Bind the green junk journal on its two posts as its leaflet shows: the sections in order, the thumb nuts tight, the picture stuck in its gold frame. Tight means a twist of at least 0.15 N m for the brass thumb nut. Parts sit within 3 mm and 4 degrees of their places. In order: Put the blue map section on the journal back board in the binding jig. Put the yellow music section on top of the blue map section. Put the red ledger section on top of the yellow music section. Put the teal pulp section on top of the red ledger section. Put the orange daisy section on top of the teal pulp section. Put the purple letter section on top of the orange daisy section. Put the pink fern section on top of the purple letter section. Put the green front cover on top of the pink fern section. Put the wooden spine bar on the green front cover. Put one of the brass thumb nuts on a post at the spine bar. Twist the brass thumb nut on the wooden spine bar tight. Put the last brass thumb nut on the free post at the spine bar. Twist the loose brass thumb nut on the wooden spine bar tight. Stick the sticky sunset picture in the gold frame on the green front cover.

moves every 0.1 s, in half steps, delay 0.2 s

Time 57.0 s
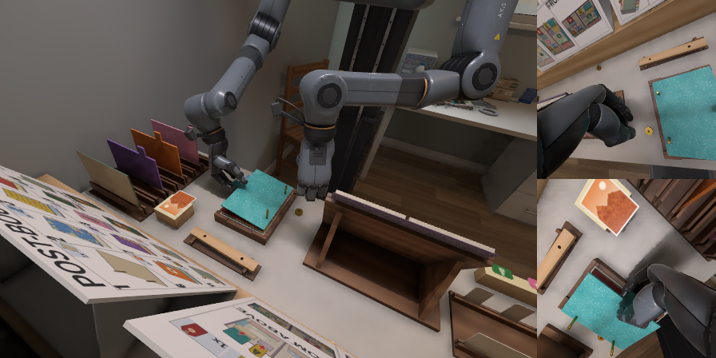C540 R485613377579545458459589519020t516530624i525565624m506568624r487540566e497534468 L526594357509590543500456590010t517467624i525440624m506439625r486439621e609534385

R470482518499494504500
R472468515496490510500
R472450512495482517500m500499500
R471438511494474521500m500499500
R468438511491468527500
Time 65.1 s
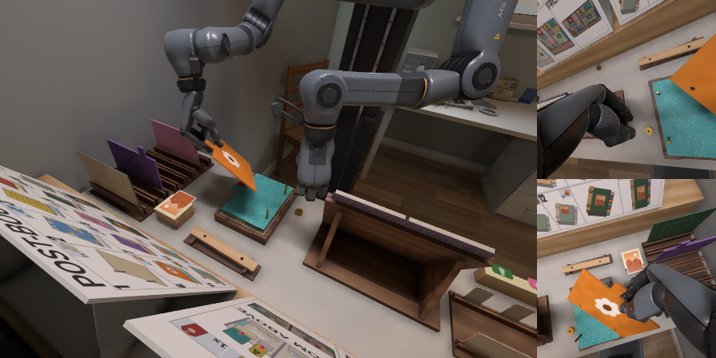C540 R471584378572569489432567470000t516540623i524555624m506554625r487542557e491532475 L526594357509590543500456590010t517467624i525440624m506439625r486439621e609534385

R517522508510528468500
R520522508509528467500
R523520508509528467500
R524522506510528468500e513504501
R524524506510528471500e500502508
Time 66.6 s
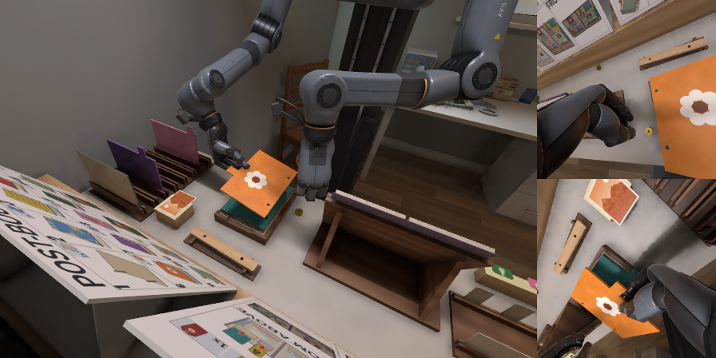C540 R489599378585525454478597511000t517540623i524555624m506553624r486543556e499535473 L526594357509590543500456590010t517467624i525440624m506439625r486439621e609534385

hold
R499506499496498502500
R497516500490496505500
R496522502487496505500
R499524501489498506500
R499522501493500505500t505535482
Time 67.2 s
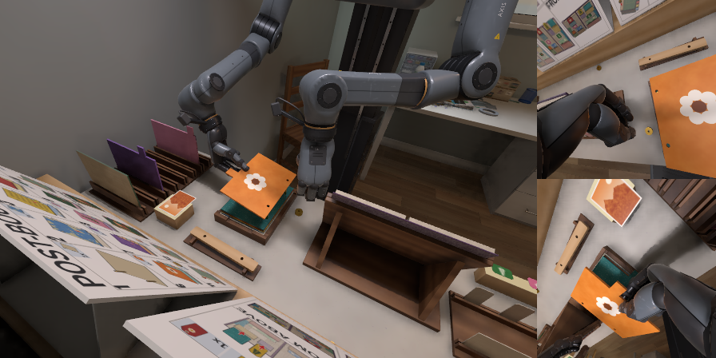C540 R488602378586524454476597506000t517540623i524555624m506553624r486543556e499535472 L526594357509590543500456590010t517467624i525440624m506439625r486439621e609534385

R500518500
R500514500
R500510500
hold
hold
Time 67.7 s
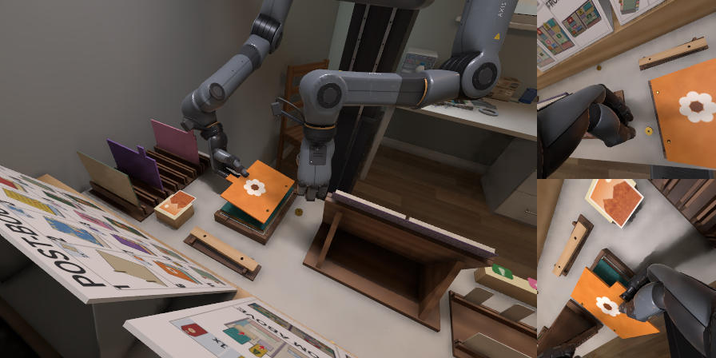C540 R488607378585524454474596502000t516540623i524555624m506553624r486543556e499535471 L526594357509590543500456590010t517467624i525440624m506439625r486439621e609534385

hold
R501506501502500504500
R501514501505500507500
R501518499508500512500
R500518497509500519500
R501514499509500517500
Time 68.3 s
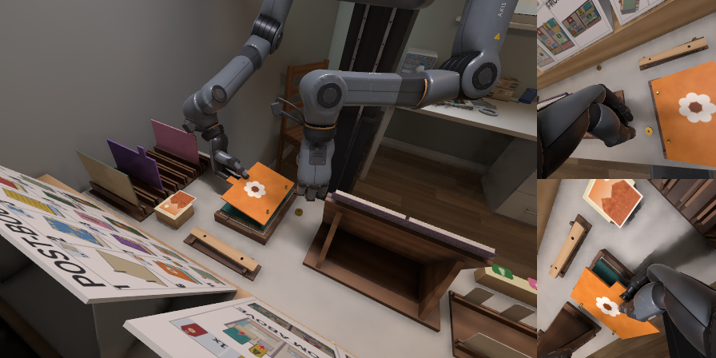C540 R488609378585527454471596503000t516540623i524555624m506553624r486543556e499535471 L526594357509590543500456590010t517467624i525440624m506439625r486439621e609534385

R500506500508500512500
R500504500505500507500
hold
hold
R501502501
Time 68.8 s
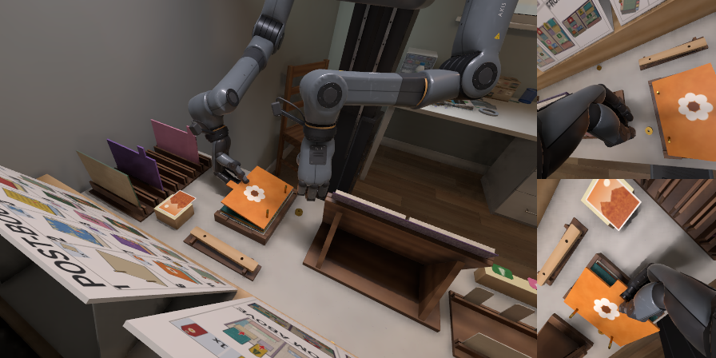C540 R488612378580540457459591510000t516540623i524555624m506553625r486543556e501535471 L526594357509590543500456590010t517467624i525440624m506439625r486439621e609534385

Rt504527488i499486494m500484490
Rt501509497i500495498m500494497
R499502501t500499500i500501500m500501500
Rt500499500i500501500m500501500
R500502500t500499500i500502500m500502500
Rt500499500i500502500m500503500
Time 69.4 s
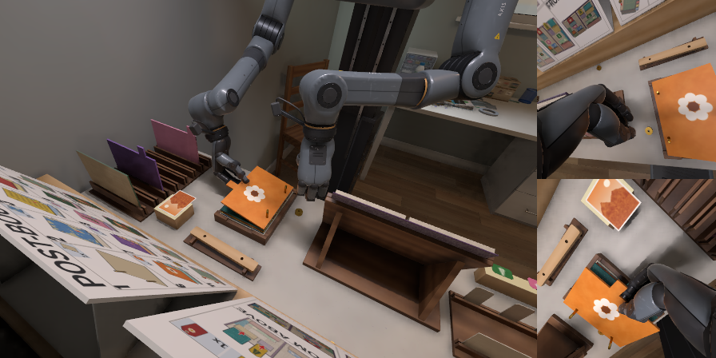C540 R488612378580541457459591510001t516538624i524556624m506554625r486543556e501535471 L526594357509590543500456590010t517467624i525440624m506439625r486439621e609534385

Rt500495500i501506500m500508500r500499502
Rt500491499i501508500m500512499r500499505
Ri500505500m500513499r500499506
Rt500496500m500513501r500499505
R496506502m500513502r500499505
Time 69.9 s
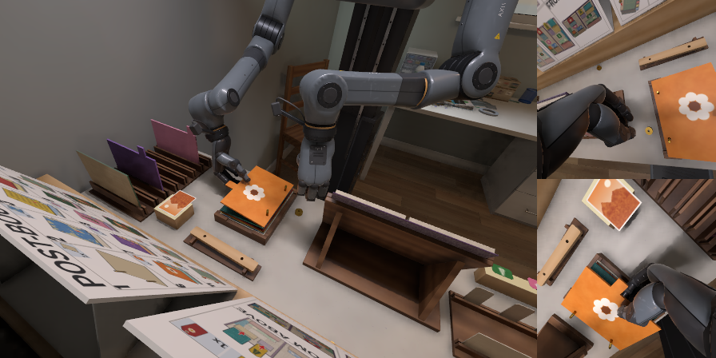C540 R488612377580541457459591510013t516531623i525564624m506557623r487542559e501535471 L526594357509590543500456590010t517467624i525440624m506439625r486439621e609534385

R492508503t500501500m500512503r500499504
R486506506m500512503r500499503
R476500511499498501500m500512503
R469490513497494503500m500511503r500500501
R465470514495488509500
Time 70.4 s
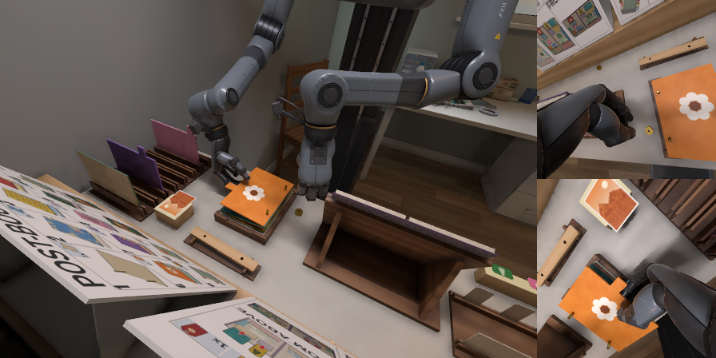C540 R488612378580541457459591511018t516529623i525564624m506563623r487540566e500535472 L527594357509590543500457590010t517467624i525440624m506439625r486439621e609534385

R464450513494482516500m500505502
R464440510494476524500m500494500
R463436507493470531500m500492499
R458444502491464533500m500492498
R450454498490464534500m500496499
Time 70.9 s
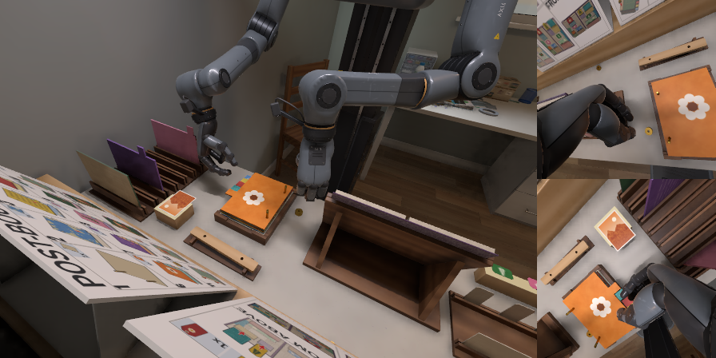C540 R477601382578553467444583499021t516530623i525564624m506570626r487540567e496534477 L526594357509590543500456590010t517467624i525440624m506439625r486439621e609534385

R446462496491464536500
R445468498491464536500
R445468498491464536500
R448468498490464537500
R448470498490464537500e464478516
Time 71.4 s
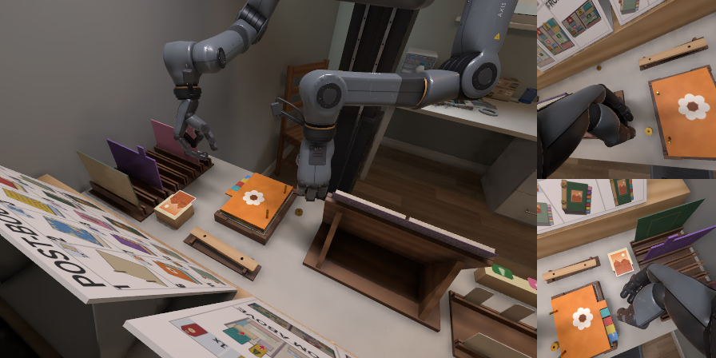C540 R463590382564575487425559470018t516530623i525564624m506564625r487540567e487530480 L526594357509590543500456590010t517467624i525440624m506439625r486439621e609534385

R449472499490464534500
R442474501490466534500
R435478500491466536500
R426482500490464537500
R417490502490464537500
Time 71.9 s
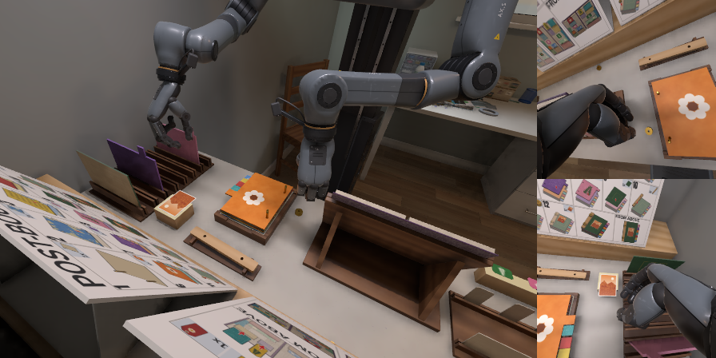C540 R447583383538592497425529440018t516530623i525564624m506564625r487540567e478524484 L526594357509590543500456590010t517467624i525440624m506439625r486439621e609534385

R411498505491466536500
R410502506491468533500
R418502506491472530500
R432500505492478523500
R454500506496486516500
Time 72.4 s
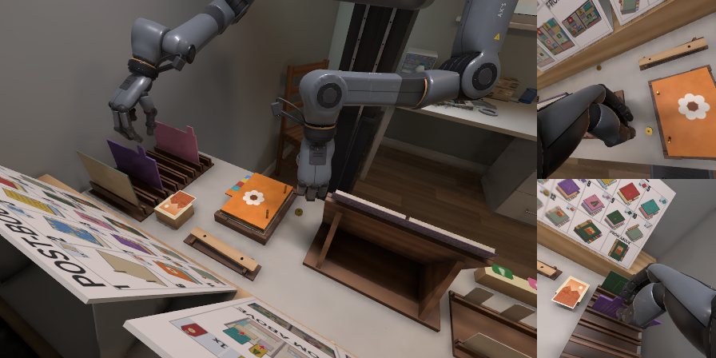C540 R422582383506600497444501417018t516530623i525564624m506564625r487540567e470518486 L526594357509590543500456590010t517467624i525440624m506439625r486439621e609534385

R472502507498492509500
R489500503
hold
R500500500
hold
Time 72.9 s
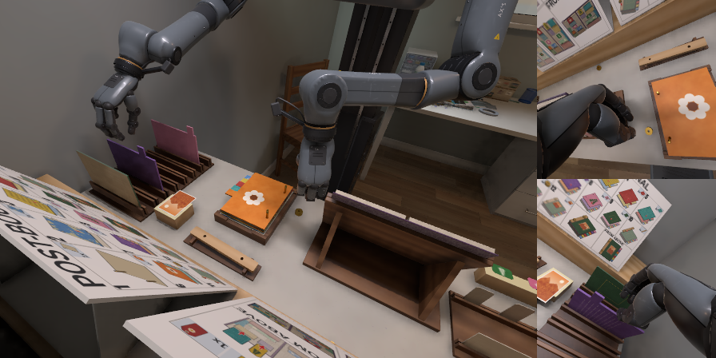C540 R413582384497600494453493412018t516530623i525564624m506564625r487540567e467515486 L526594357509590543500456590010t517467624i525440624m506439625r486439621e609534385

R500504500
R503518500
R504536501
R501552501
R499556501
R499544501
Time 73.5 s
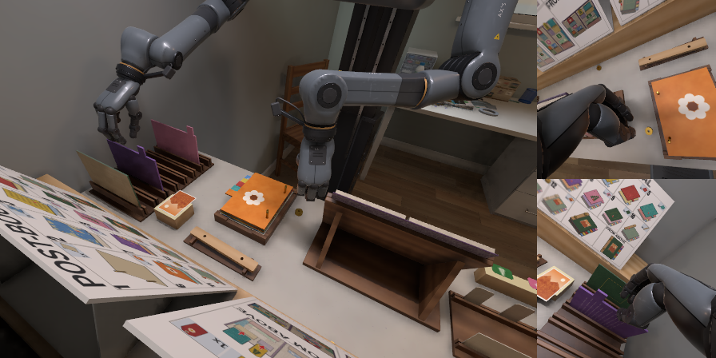C540 R413586384497600494453493412018t516530623i525564624m506564625r487540567e468516484 L526594357509590543500456590010t517467624i525440624m506439625r486439621e609534385

R500528500
R500512500
hold
hold
Rt500501500i500498500m500497500
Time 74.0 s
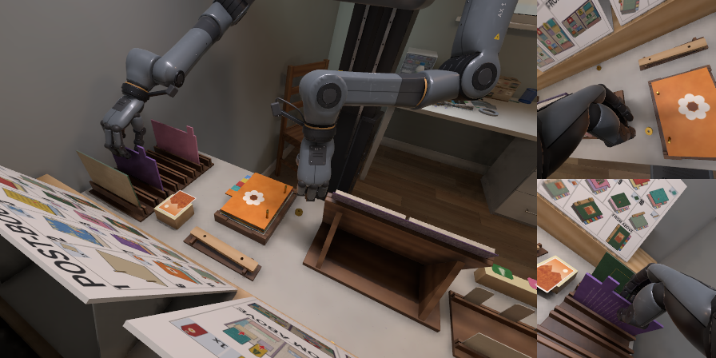C540 R413596385497600494453493412018t516530623i525564624m506564625r487540567e470518480 L526594357509590543500456590010t517467624i525440624m506439625r486439621e609534385

Rt500503500i500496500m500495500
Rt500504500i500496500m500495500
Ri500495500m500495500
Rt500503500i500495500m500495500
Rt500503500i500495500m500495500
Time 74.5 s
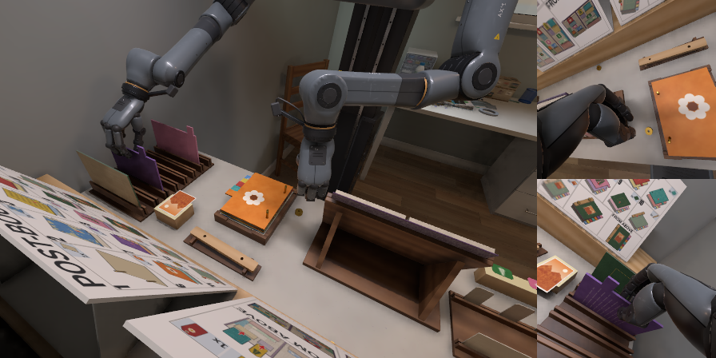C540 R413596385497600494453493412012t516532623i525561625m506560625r487540567e470518480 L526594357509590543500456590010t517467624i525440624m506439625r486439621e609534385

Rt500503500i500495500m500495500
Rt500504500i500495500m500496500
Rt500504500m500500499
Rt502512496i500494497m500493496r500500499
Rt504525489i499488494m500486492r500500497
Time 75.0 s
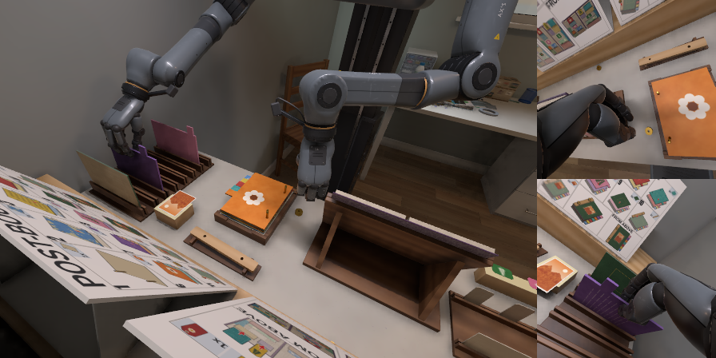C540 R413596384497600494453493412002t516536623i524554625m506554625r487540567e470518480 L526594357509590543500456590010t517467624i525440624m506439625r486439621e609534385

Rt505535481i499482491m500481489
Rt505533482r500500497
Rt505533482i499482491m500481489r500500497
Rr500500497
Rr500500497
hold
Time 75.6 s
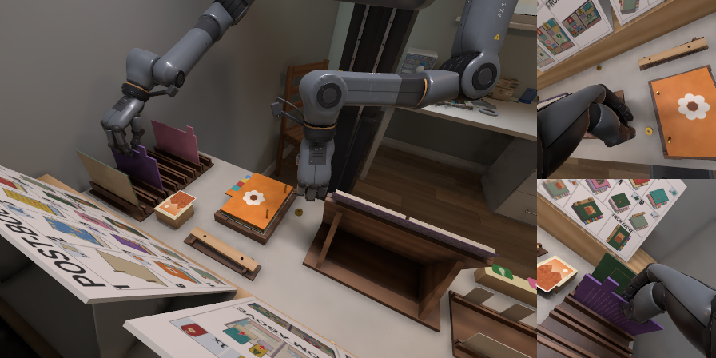C540 R413596385497600494453493412000t516539623i524553624m506553624r487540563e470518480 L526594357509590543500456590010t517467624i525440624m506439625r486439621e609534385

R501498501r500501497
R501490501
R501480501
R508468497t506533482r500501499
R519456491
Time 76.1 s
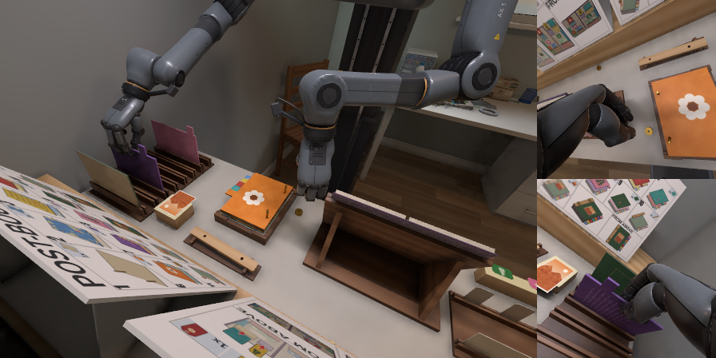C540 R413595385497600494453493412000t516539623i524553624m506553625r487541558e470518481 L526594357509590543500456590010t517467624i525440624m506439625r486439621e609534385

R537450480
R560452468
R582458456
R594462448e521518489
R600462445e520518481
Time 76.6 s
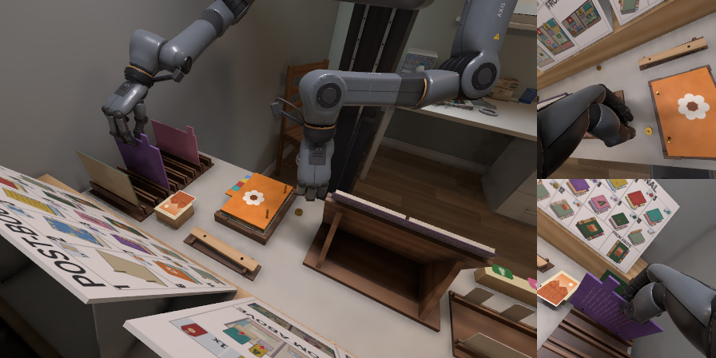C540 R421584381497600494453493412000t516539623i524553624m506553624r487542557e471519484 L526594357509590543500456590010t517467624i525440624m506439625r486439621e609534385

R596464447e522520477
R587472453501504496500e523520469
R575478460502508491500
R558488472505512486500
R542496481506518479500
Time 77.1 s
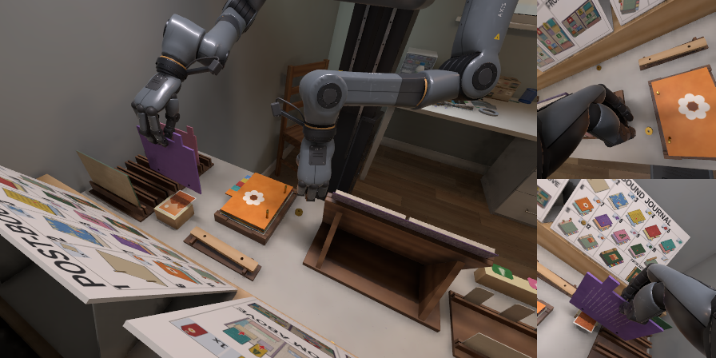C540 R446574367498600494451494413000t516539623i524553624m506553624r487542557e477524479 L526594357509590543500456590010t517467624i525440624m506439625r486439621e609534385

R527504495507524471500
R516510504510526468500
R512512508511528467500
R512514508510530466500
R513516509510530466500
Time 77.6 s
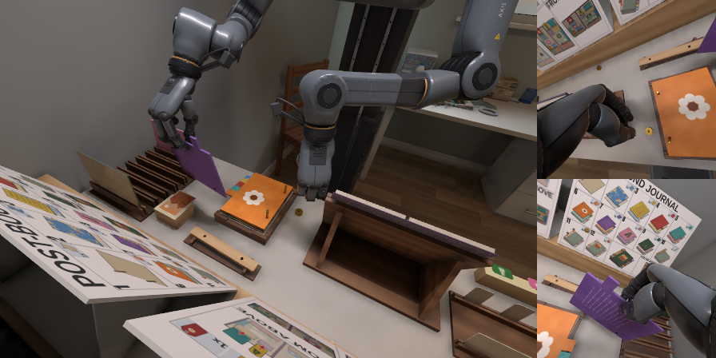C540 R458574363518598499437511423000t516539623i524553624m506553624r487542557e482527472 L526594357509590543500456590010t517467624i525440624m506439625r486439621e609534385

R515516511510528468500
R516516512510528468500
R513518515510530466500
R513520515510530466500
R516520515510528468500
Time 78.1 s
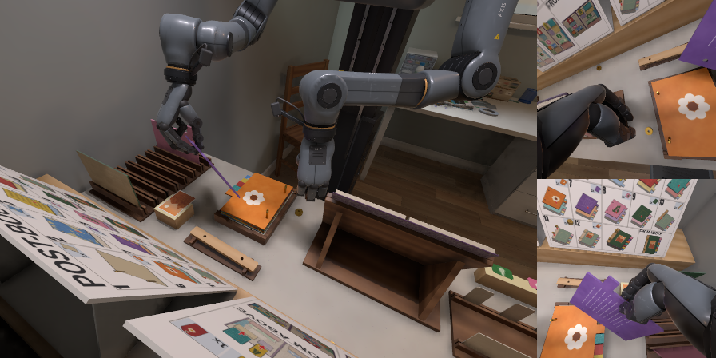C540 R463578366548588499426540445000t516539623i524553624m506553624r487542557e485528467 L526594357509590543500456590010t517467624i525440624m506439625r486439621e609534385

R516520515510528468500
R519522515510528466500
R520524516510528466500
R521524519510528468500
R522524520510530468500
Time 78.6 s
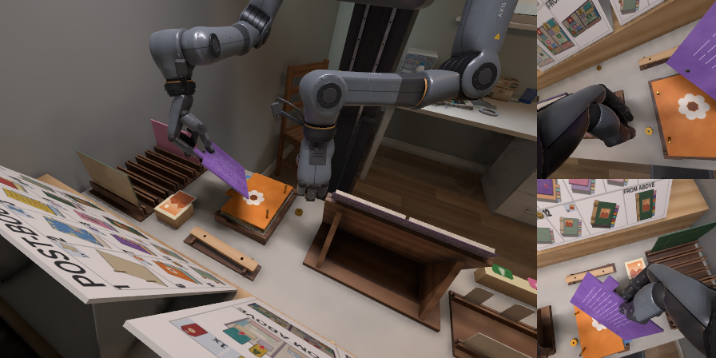C540 R468583369572569489432567470000t516539623i524553624m506553624r487542557e490530465 L526594357509590543500456590010t517467624i525440624m506439625r486439621e609534385

R523524519510530468500
R525524520510528468500
R528524520510528466500e508506515
R528522520509528467500e500504524
R529524522509526470500e509506522
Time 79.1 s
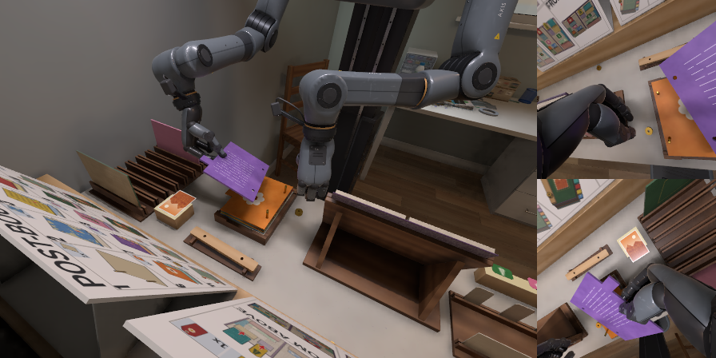C540 R475589374584546473451587494000t516539623i524553624m506553624r487542557e496533465 L526594357509590543500456590010t517467624i525440624m506439625r486439621e609534385

R533526514507522474500e512506517
R533526506505516480500e505504513
R530524497504510487500e505502507
R527522495503506494500
R521518492
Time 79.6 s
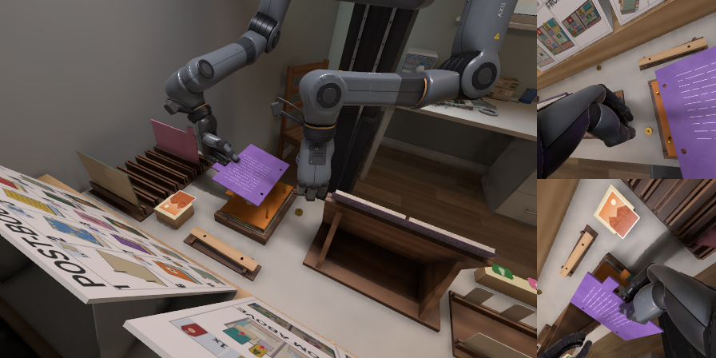C540 R483595378586526456475596509000t516539623i524553624m506553624r487542557e497534471 L526594357509590543500456590010t517467624i525440624m506439625r486439621e609534385

R514512494e497498500
R506504497
hold
R500500500
hold
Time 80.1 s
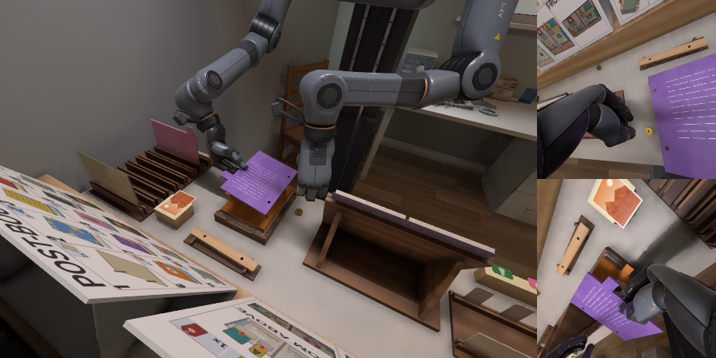C540 R488599376585525454478597511000t516539623i524553624m506553624r487542557e498534470 L526594357509590543500456590010t517467624i525440624m506439625r486439621e609534385

hold
R500506500499500501500
R500516500497498506500
R499522501498498509500
R497524500498498509500
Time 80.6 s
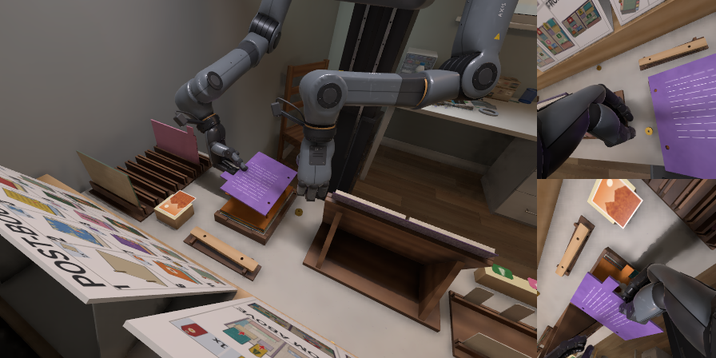C540 R488601376585525454477597511000t516539623i524553624m506553624r487542557e498534470 L526594357509590543500456590010t517467624i525440624m506439625r486439621e609534385

R499524499
R500520500
R500514500
R499510501
hold
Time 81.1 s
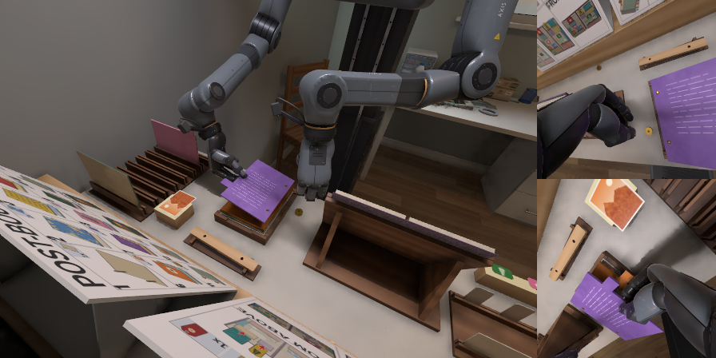C540 R487607376585529455472596509000t516539623i524553624m506553624r487542557e498534469 L526594357509590543500456590010t517467624i525440624m506439625r486439621e609534385

hold
R500500500
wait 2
R500504500502500504500
R503510500503500508500
R503512500506500514500
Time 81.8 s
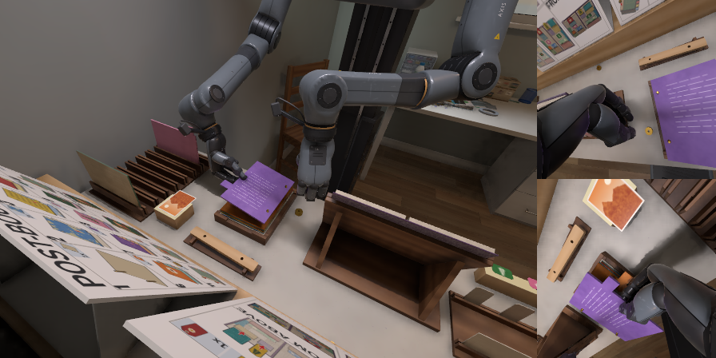C540 R487608376584529455472596509000t516539623i524553624m506553624r487542557e498534468 L526594357509590543500456590010t517467624i525440624m506439625r486439621e609534385

R500512500511500518500i498480490r500501499e496500507
R500508500509500517500e493498507
R500504500508500512500
hold
hold
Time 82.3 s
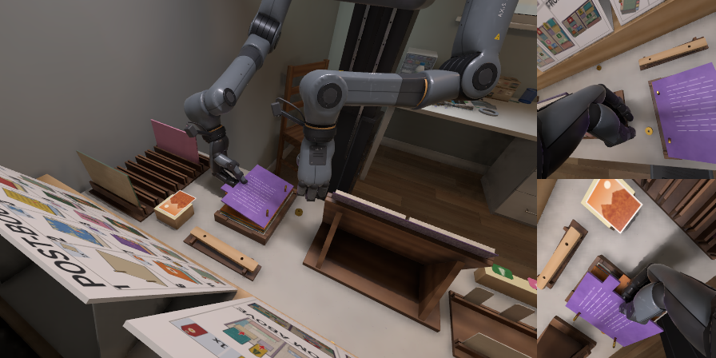C540 R487611376580542457461591515000t516539622i524554624m506553625r486543556e498534469 L526594357509590543500456590010t517467624i525440624m506439625r486439621e609534385

R500500500t504525489i499485493m500485492
Rt501509497i500495498m500495498
Rt500499500i500501500m500501500
Rt500499500i500501500
R500500500t500498499i500501499m500501499
Ri500502499m500502499
Rt500495500i501506500m500507499r500499502
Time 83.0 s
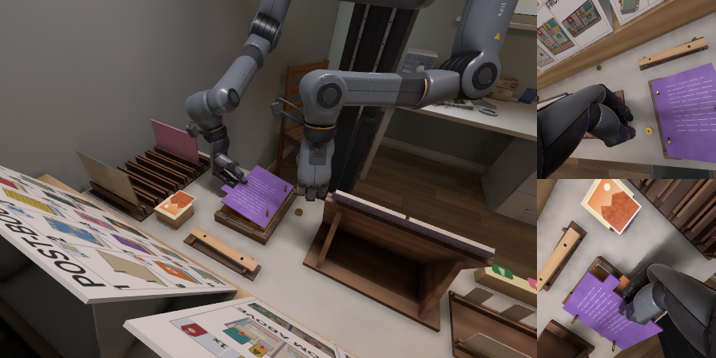C540 R487611376579544458458589516002t516538623i524556625m506555626r486543556e498534469 L526594357509590543500456590010t517467624i525440624m506439625r486439621e609534385

Rt500491501i501508500m500509499r500499505
Rt500494501m500507500r500499505
R499502501i500503500m500507501r500499505
R497504503m500507502r500499505
R493504505m500507502r500499504
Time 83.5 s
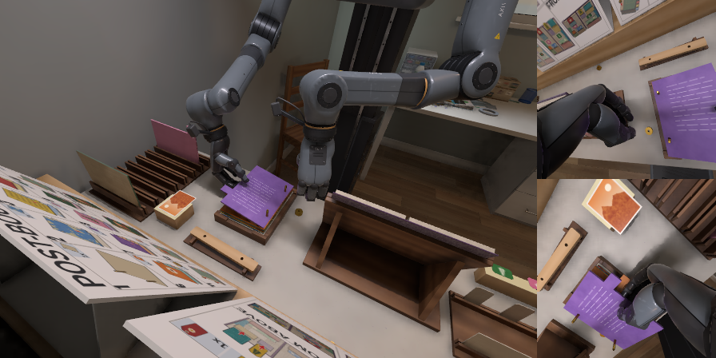C540 R487611376579545458458589516015t516530623i525564624m506560623r487542561e498534469 L526594357509590543500456590010t517467624i525440624m506439625r486439621e609534385

R488504508500500500500m500507502r500499503
R481500512499498501500m500508502
R474492517499496504500
R468472517496490510500
R467452515495482517500t501500501m500504501
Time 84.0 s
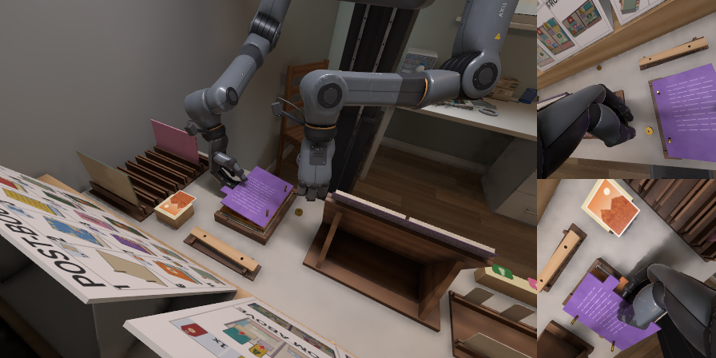C540 R485611377579545458457589516018t516530623i525564624m506563624r487540566e497534470 L526594357509590543500456590010t517467624i525440624m506439625r486439621e609534385

R467438518494474524500m500497499
R470434521493468529500m500496499
R467442524491464533500m500496499
R466454525490462534500
R463464528490460534500m500499500
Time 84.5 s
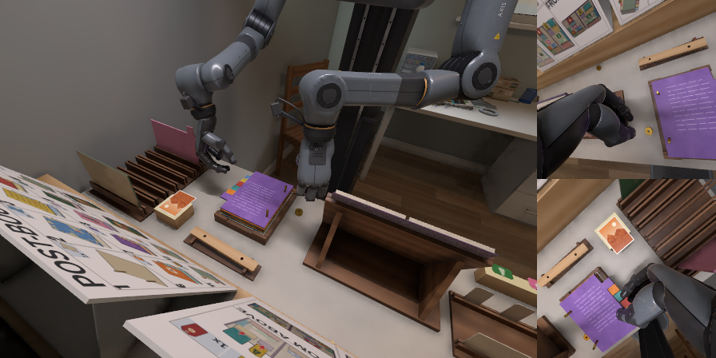C540 R476598382576558470440580502020t517529624i525565624m506566625r487540566e492533478 L526594357509590543500456590010t517467624i525440624m506439625r486439621e609534385

R463470528491462533500
R463472528491462533500
R464472530490462534500
R464472533490462534500
R464472533490462534500e475470553
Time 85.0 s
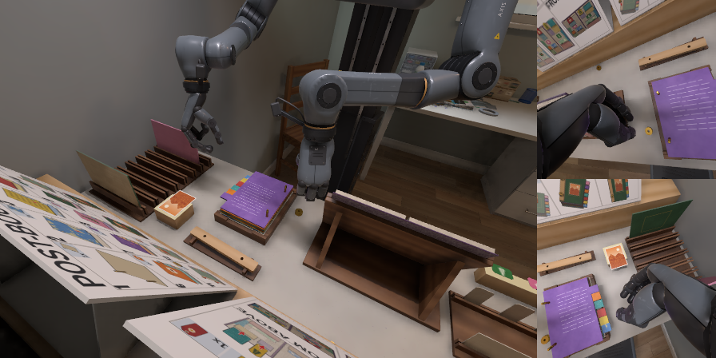C540 R466589390560579490422555471019t517529624i525565624m506564625r487540566e485528489 L526594357509590543500456590010t517467624i525440624m506439625r486439621e609534385

R460474534490464534500
R455480537490464534500
R449486543490462534500
R445492547490462534500
R438496552490464534500
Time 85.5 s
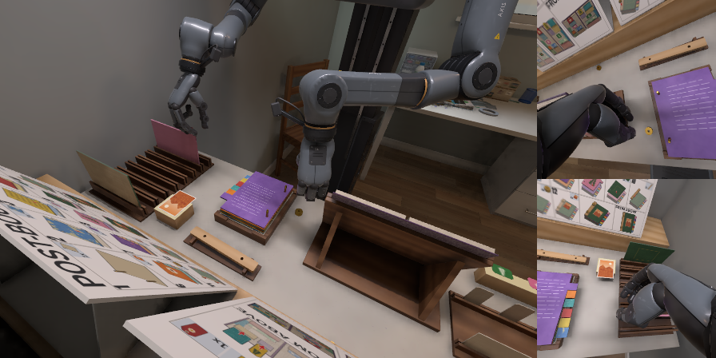C540 R454582400533594498425525439019t517529624i525565624m506564625r487540566e479521503 L526594357509590543500456590010t517467624i525440624m506439625r486439621e609534385

R436500555490466532500
R441502552493470526500
R449502543494476521500
R464504530496486516500
R479504516498492509500
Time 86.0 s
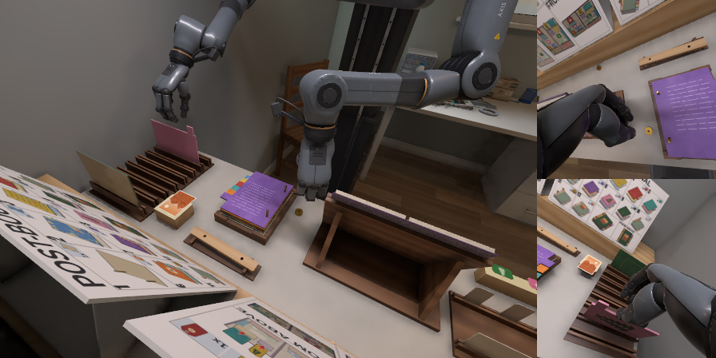C540 R438581412506600497444500417019t517529624i525565624m506564625r487540566e476509518 L526594357509590543500456590010t517467624i525440624m506439625r486439621e609534385

R490502507
hold
hold
R501518501
R501538501
